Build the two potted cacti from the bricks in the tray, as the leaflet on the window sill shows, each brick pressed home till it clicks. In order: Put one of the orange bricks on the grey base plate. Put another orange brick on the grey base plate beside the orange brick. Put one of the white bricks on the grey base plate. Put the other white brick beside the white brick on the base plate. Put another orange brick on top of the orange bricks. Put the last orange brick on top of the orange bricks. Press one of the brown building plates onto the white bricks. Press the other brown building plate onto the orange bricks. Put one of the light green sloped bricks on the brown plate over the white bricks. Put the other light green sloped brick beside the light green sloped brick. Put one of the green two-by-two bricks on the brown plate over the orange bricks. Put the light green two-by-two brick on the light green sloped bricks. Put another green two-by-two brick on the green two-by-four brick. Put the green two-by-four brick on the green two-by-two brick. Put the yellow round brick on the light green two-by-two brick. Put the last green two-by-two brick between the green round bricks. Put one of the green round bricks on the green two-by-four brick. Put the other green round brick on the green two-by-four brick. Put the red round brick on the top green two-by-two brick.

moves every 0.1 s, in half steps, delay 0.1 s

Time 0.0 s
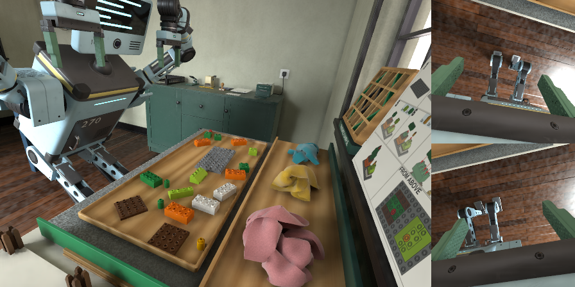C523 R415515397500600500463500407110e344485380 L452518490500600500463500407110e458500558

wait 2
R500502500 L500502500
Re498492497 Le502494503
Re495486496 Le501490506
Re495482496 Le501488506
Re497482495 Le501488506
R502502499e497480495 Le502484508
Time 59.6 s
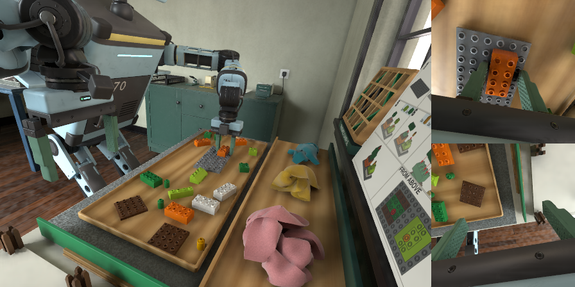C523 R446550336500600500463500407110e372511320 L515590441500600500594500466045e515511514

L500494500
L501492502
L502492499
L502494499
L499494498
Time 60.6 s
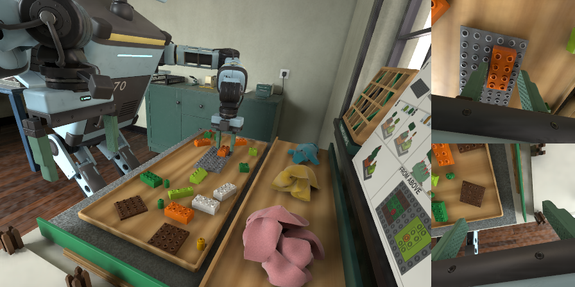C523 R446550336500600500463500407110e372511320 L515587441500600500594500466045e515509515

L501492502
L498494501
L498494501
L498494501
L498494501
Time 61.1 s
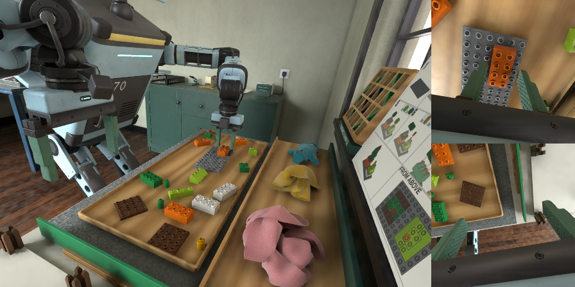C523 R446550336500600500463500407110e372511320 L515585442500600500594499466045e515508516

L498494504500506500500
L498494504500514500531
L496494505500524500500e499490503
L494494506501530502500
L493496509500530500500
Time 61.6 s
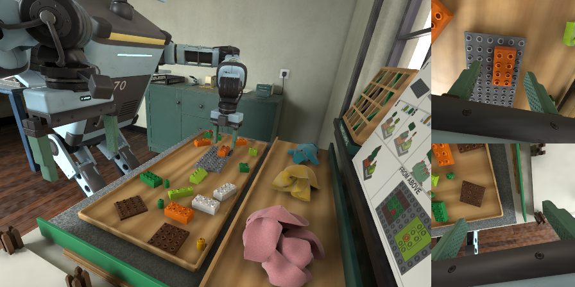C523 R446550336500600500463500407110e372511320 L514583442500600500588499453072e515506517

L490498511500530500500
L490498511500530500500
L490500511500530500500
L487502510500530500500
L486502511500532500500
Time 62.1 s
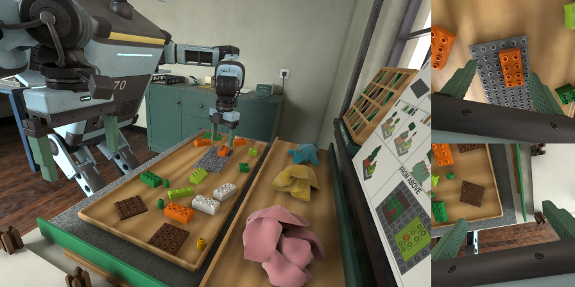C523 R446550336500600500463500407110e372511320 L511582445500600500571500430076e515506519

L487500513500532500500e501492506
L487500513500530500500
L487498513500530500500
L487496513500530500500
L488500514503530501500
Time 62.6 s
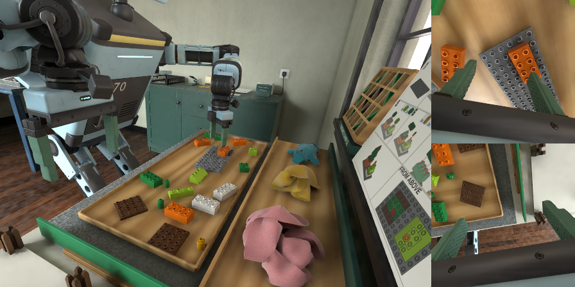C523 R446550336500600500463500407110e372512320 L507582448500600499547499412076e515505522

L488502512503530501500
L487500510500530500500
L487500510500530500500
L488500512500530500500e500492507
L487500513500532500500
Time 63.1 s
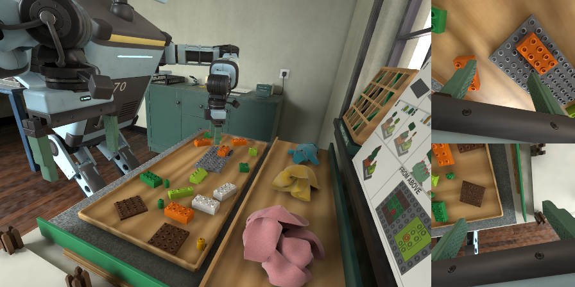C523 R446550336500600500463500407110e372512320 L504582452500600500520500402076e515505524

L487498513500532500500
L488500514500530500500
L489502513500530500500
L488502512501530502500
L488502512501530502500
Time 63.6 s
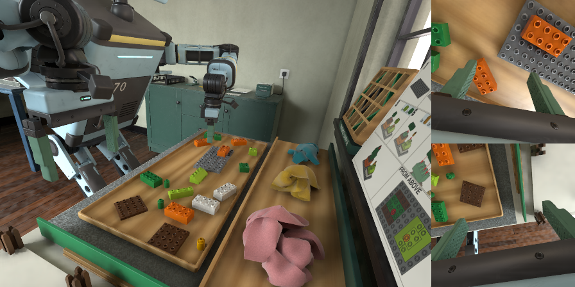C523 R446550336500600500463500407110e372512320 L500582455500600500489500401076e515504527

L487502513500530500500
L487500510500530500500e499492505
L489498509500530500500
L489498509500532500500
L487500513500532500500
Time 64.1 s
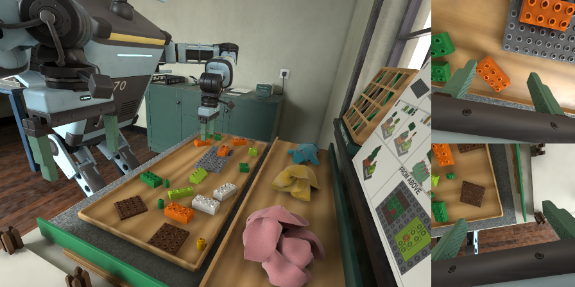C523 R446550336500600500463500407110e372511320 L497582458500600500461500408076e514503529

L487500513500530500500
L489502513500530500500
L490502511500530500500
L490504511500530500500e499494503
L491506508500530500500
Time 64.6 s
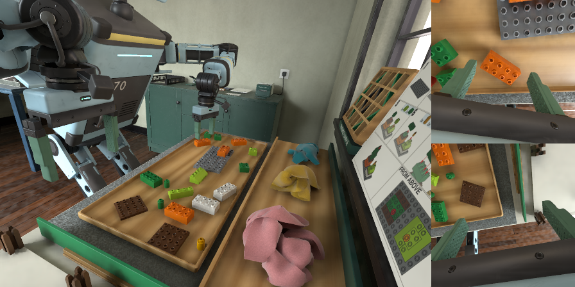C523 R446550336500600500463500407110e372511320 L494583461500600500436500423076e514503531

L492504507500530500500
L494504506500530500500
L496506505502530499500
L498508501502526499500
L500508500501518502500
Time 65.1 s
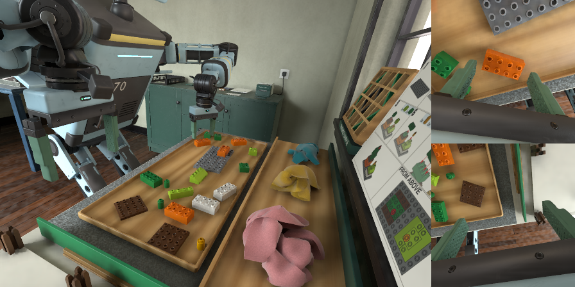C523 R446550336500600500463500407110e372511320 L492584463501600500417501445076e514502532

L500508500500510500500
L501506502
L501506502500500500500
L500506500
L500504500
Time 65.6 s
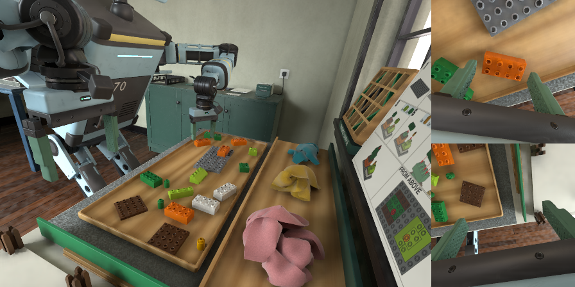C523 R446550336500600500463500407110e372511320 L492586463500600500413500451076e514504532

L500502500
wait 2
L500502500
L500504500498500501500
L499506498
L499508498
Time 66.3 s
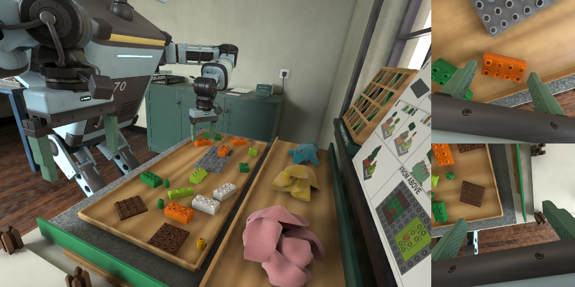C523 R446550336500600500463500407110e372511320 L492587463500600500413500450076e514504532

L500510500500502500500
L498512501
L497512499
L500510500
L500510500e500498496
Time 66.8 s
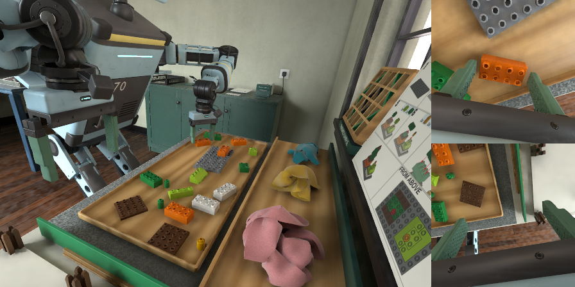C523 R446550336500600500463500407110e372511320 L492590463500600499413500451076e514506531

L500506500
hold
hold
hold
L500500500500500500460
L500500500500500500460
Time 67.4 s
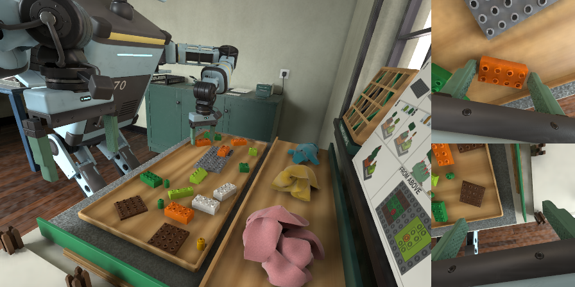C523 R446550336500600500463500407110e372511320 L492591463500600500413500451076e514506531

L500500500500500500460
L500500500500500500460
L500500500500500500490
L500500500500500500490
L500500500500500500490
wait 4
L500492500
L500482500
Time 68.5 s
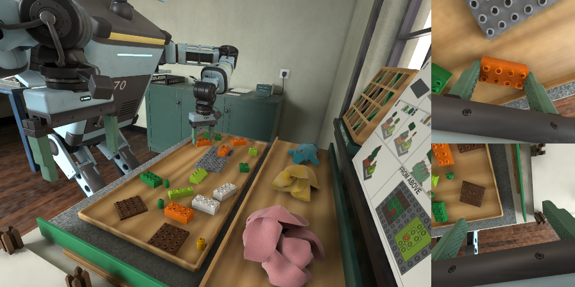C523 R446550336500600500463500407110e372511320 L492591463500600500413500451063e514506531

L502476499
L501472497500498500500
L501472497500490500500
L502474496500478500500
L509478488500470500500
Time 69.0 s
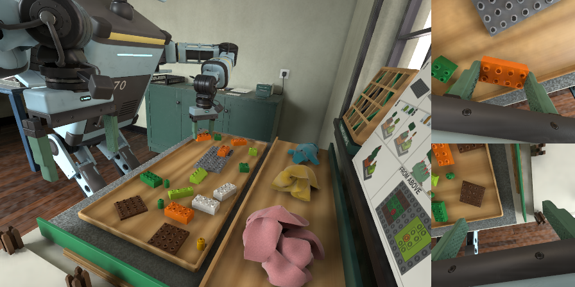C523 R446550336500600500463500407110e372511320 L492584462500600499416500446063e514503532

L516482479501468502500
L525488467500466500500
L531496458500464500500e503496466
L534500455500464500500
L533498453499466498500
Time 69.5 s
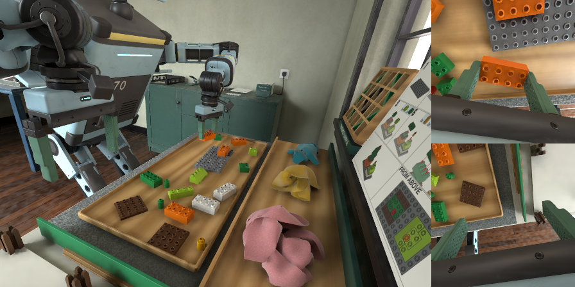C523 R446550336500600500463500407110e372511320 L498581454499600500437500422063e514501527

L532500456499466498500
L532506460500466500500
L524514470500470500500
L515520482500478500500
L507524489499488498500
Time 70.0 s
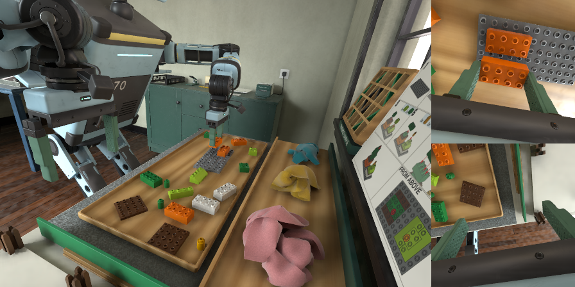C523 R446550336500600500463500407110e372511320 L506583444500600500464500407063e515504517

L503524494e499508491
L501518497
L500520500
hold
hold
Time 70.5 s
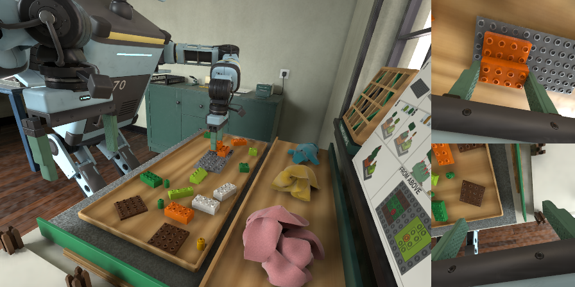C523 R446550336500600500464500407110e372510320 L506585443501600499467500406063e515505515

hold
L501516502499500503500
hold
hold
L501508502
L501502502
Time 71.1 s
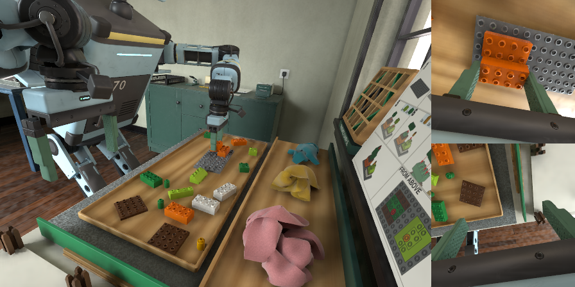C523 R446550336500600500463500407110e372511320 L506586443501600499467500405063e515506516

L501496502
L501492502
L497492502503502505500
L494498501503500510500
L494502501504500511500
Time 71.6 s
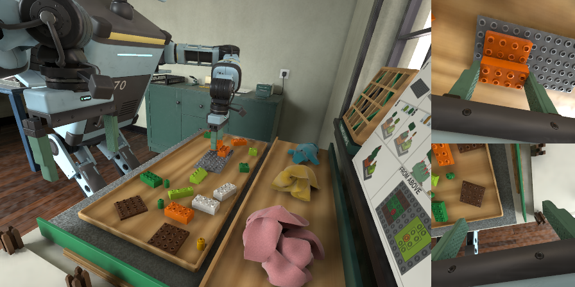C523 R446550336500600500463500407110e372511320 L506585443499600500467500406063e515505516

L495502503504500511500
L493502504504500511500
L493502504503500510500
L496502500503500505500
hold
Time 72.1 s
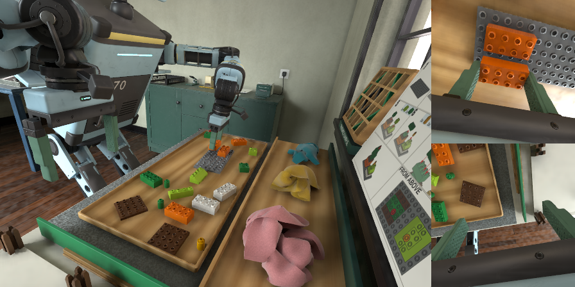C523 R446550336500600500463500407110e372511320 L505585444488599504467500406063e515507516

hold
hold
L503502501
L504506500501500502500
L504510500
L503510501
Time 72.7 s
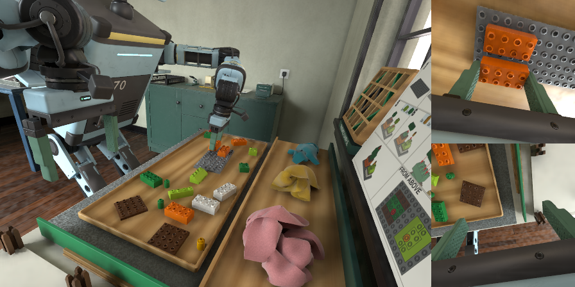C523 R446550336500600500463500407110e372511320 L505586444487599505467500405063e515508515

L505508501
L506508499499500503500
L503508498
hold
hold
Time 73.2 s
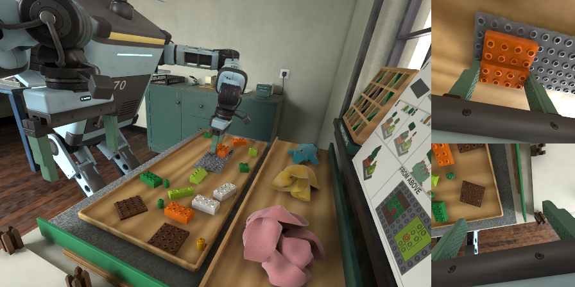C523 R446550336500600500463500407110e372511320 L506588444485599505467500406063e515510514

hold
hold
L501504502
hold
L503504501
hold
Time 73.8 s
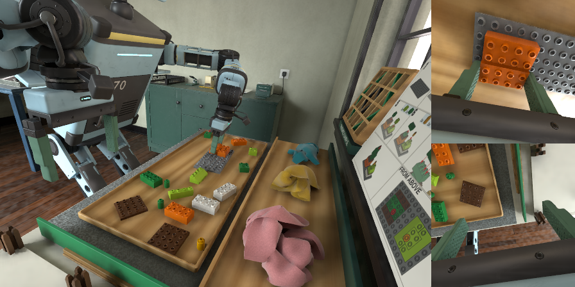C523 R446550336500600500463500407110e372511320 L506589444485599505467500406063e515510515

L500502500
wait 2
L499500498
hold
L499500498
L500500500500498500500
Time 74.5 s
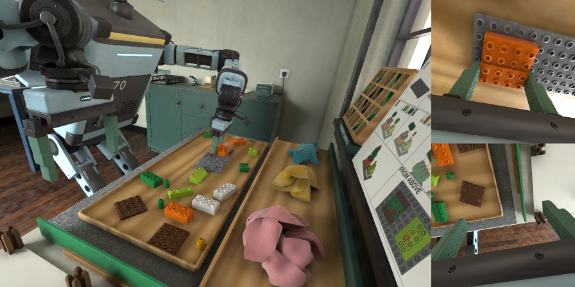C523 R446550336500600500463500407110e372511320 L506589444486599505467500406063e514510514

hold
hold
L500502500
L500508500
L500514500
L500518500
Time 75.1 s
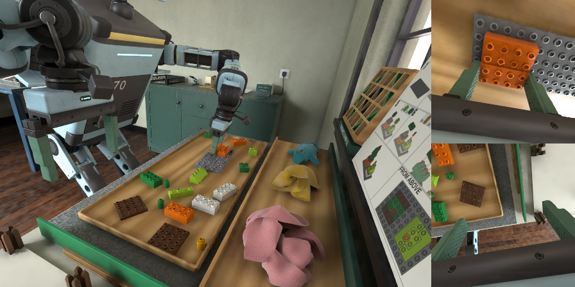C523 R446550336500600500463500407110e372511320 L506589444486599504468500405063e514510514

L500520500
hold
L500522500
hold
hold
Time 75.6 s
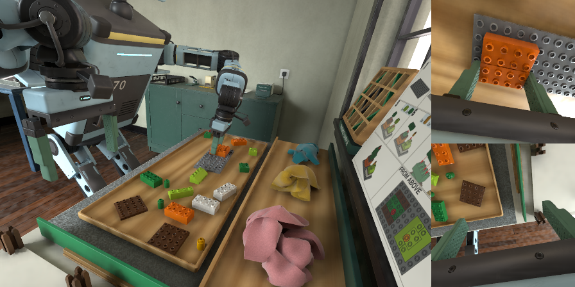C523 R446550336500600500463500407110e372511320 L506590444485599505468500405063e514511514

L500518500
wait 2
L500500500
L497500499
hold
L497500499500500500514
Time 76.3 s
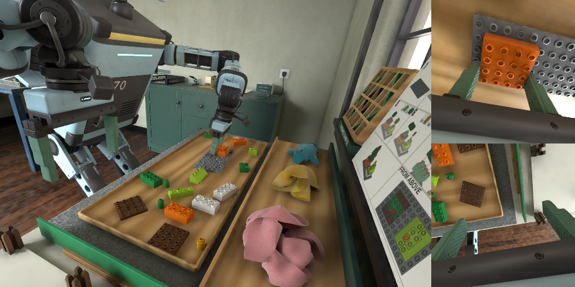C523 R446550336500600500463500407110e372511320 L506590443486599505468500405063e514511514

L500500500
hold
hold
hold
hold
L500492500
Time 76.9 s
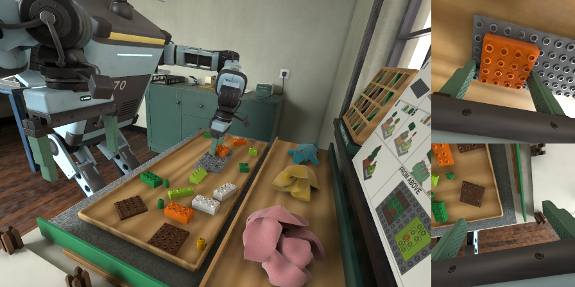C523 R446550336500600500463500407110e372511320 L506590443486599505468500405077e514511514

L500480500
L500470500
L502468503500502500500
L508470509499508498500
L514474515497514499500
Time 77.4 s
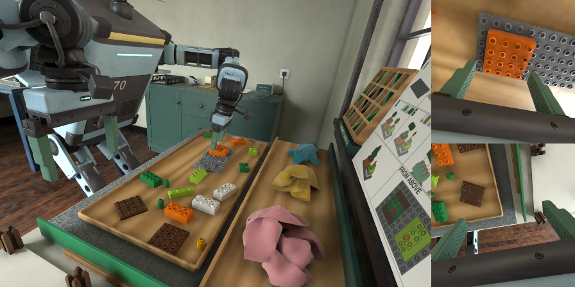C523 R446550336500600500463500407110e372511320 L506583444486599504467500406077e515508515

L525484527496522498500
L534494538495530496500
L536500541495534496500e498490540
L538500540495534496500
L541500541495534496500
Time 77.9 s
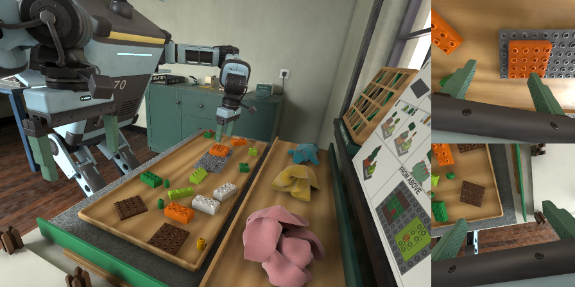C523 R446550336500600500463500407110e372510320 L514580453490599503444497417077e515506524

L540502544495534496500
L539502542495534496500
L538502540497534495500
L540500539497532495500
L540500539497532495500
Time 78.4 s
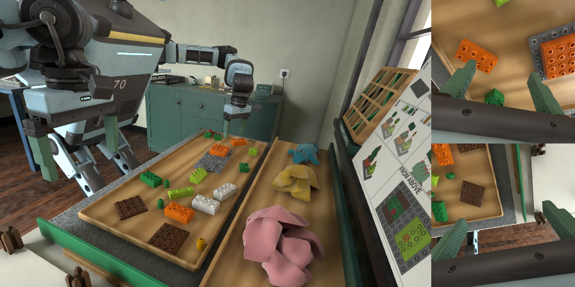C523 R446550336500600500463500407110e372510321 L525581464495600501420497440077e513505536

L535506535497534495500e495496526
L525512527499534494500
L515516514500526496500
L505518504499520498500
L500518500499510498500
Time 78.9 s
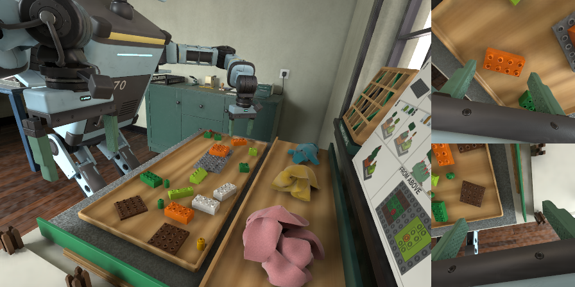C523 R446550336500600500463500407110e372511320 L532583471499600500406500465077e512506542

L500512500
L500506500500500500500
hold
hold
R513508506500500500460
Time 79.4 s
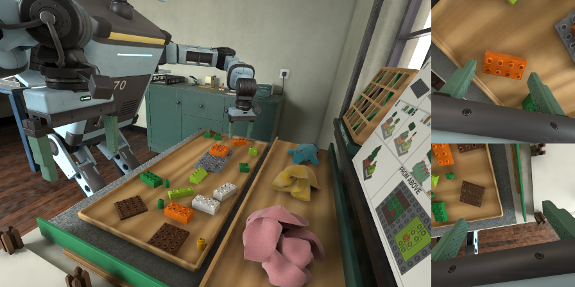C523 R446550336500600500463500407110e372511320 L532585471500600500405500468077e512507542

R529514513500500500460
R543520521500502500460 L500502500
R550522526500502500460
R553524527500502500469
R553526527
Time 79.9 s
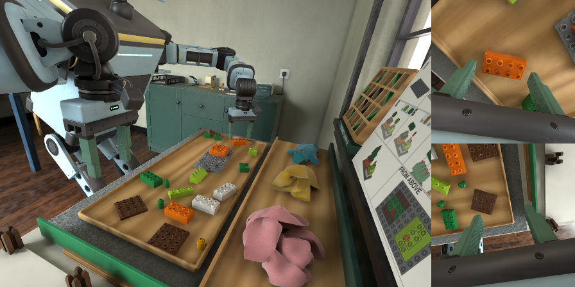C523 R456555341500600500462500407053e382516320 L532586471500600500405500468077e512507542

R555528526
R555528526
R555530526500502500500
R555530526
R556528527
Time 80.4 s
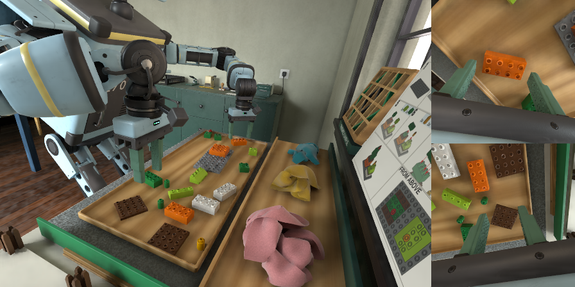C523 R470562348499600500461500408044e399524323 L532586471500600500405500468077e512507542

R557526526499502498500
R555526523
R554526521
R555526523e550508522
R556526527499502498500
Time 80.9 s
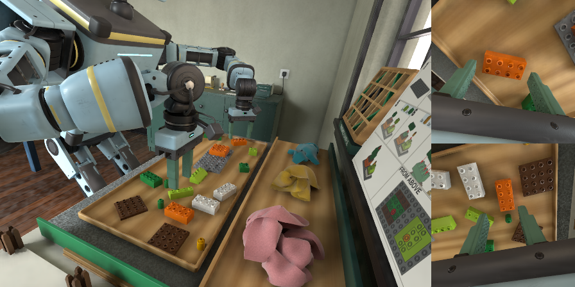C523 R487570355500600500460500408044e414529329 L532586471500600500405500468077e512507542

R553526527
R549528524502502499500
R535532516
R522536510
R510532506
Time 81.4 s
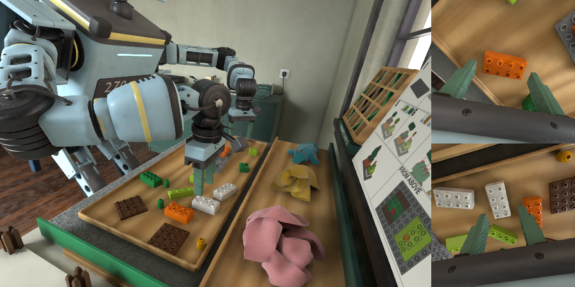C523 R499579361500600501459500409044e426533336 L532586471500600500405500468077e512507542

R502526503
R499520503
R501514502
R500508500
hold
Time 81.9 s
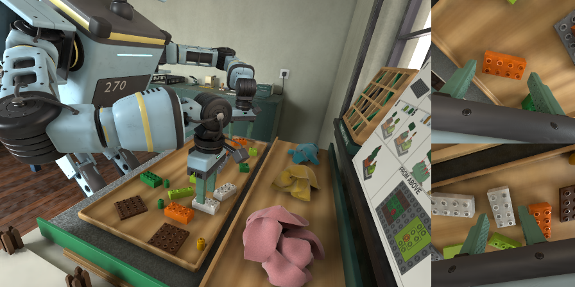C523 R500584362500600501459501409044e427535337 L532586471500600500405500468077e512507542

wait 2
R500502500
R501506502
R501512502498502501500
R501512502
R500512500500500500500
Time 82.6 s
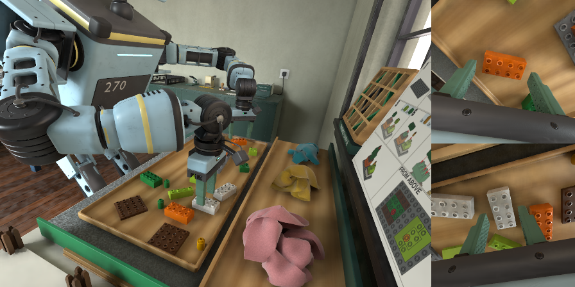C523 R500585362500600500459500409044e427536338 L532586471500600500405500468077e512507542

R500512500
R500512500
R502510499
R500510500
R500512500
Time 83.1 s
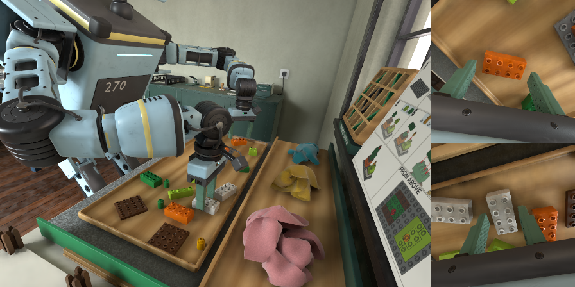C523 R500589362500600500458500409044e427538338 L532586471500600500405500468077e512507542

R500510500
R500506500
hold
hold
R500500500500500500460
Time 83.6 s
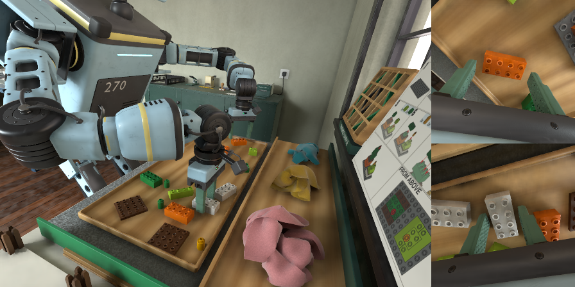C523 R500591362500600500458500409044e427538339 L532586471500600500405500468077e512507542

R500500500500500500460
R500500500500500500460
R500500500500500500490
R500500500500500500490
R500500500500500500490
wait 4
R500492500
R502482499
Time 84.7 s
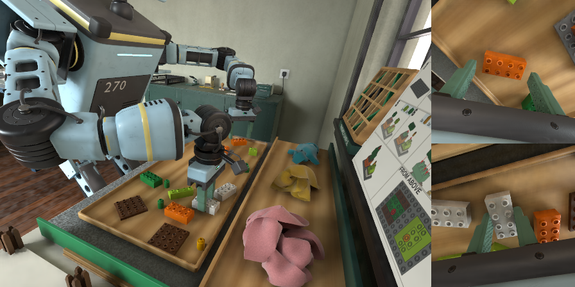C523 R500591362500600500459500409031e427538339 L532586471500600500405500468077e512507542

R502474499
R500470500500498500500
R501472502500490500500
R500478504500482500500
R501482513500474500500
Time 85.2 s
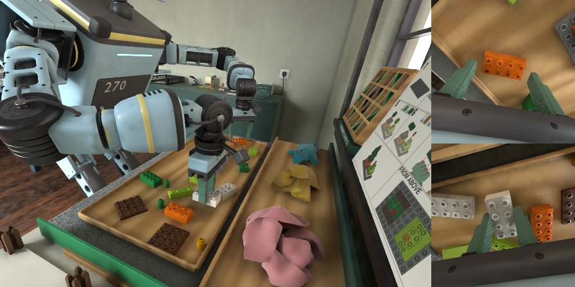C523 R500585362500600500461500408031e427536338 L532586471500600500405500468077e512507542

R503484521500468500500
R505490532500464500500e515488505
R506498541500464500500
R508500544500466500500
R507502547500466500500
